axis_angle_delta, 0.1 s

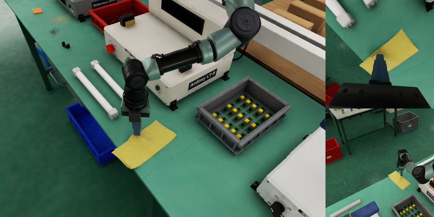R 441 -199 40, 0 0 -100, -8 100 0, 0. Camera 910 -89 696, -66 -5 -75, -12 99 5

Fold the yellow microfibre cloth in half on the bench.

position: 0.0 -0.1 -0.5
